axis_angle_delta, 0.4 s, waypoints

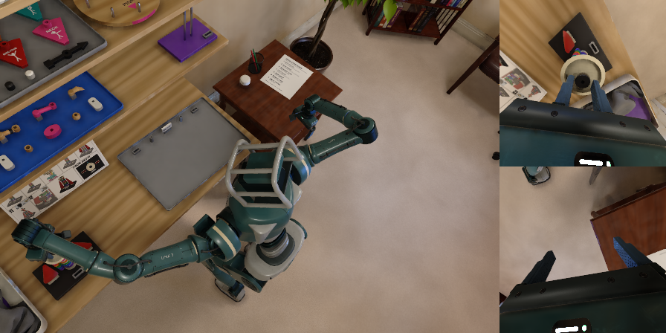R 169 -518 74, 0 0 -100, 99 -17 0, 110. L 423 626 235, 0 0 -100, -65 76 0, 33. Base. Camera -148 539 1553, 21 -43 -88, -74 -66 15

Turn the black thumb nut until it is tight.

right position: 0.0 0.0 0.1; rotation: -0.95 0.30 -0.01 0.1
left position: 0.1 0.0 0.0; rotation: 0.08 -0.14 -0.99 4.1; gripper: 4.2
base: 0.0 0.0 0.0
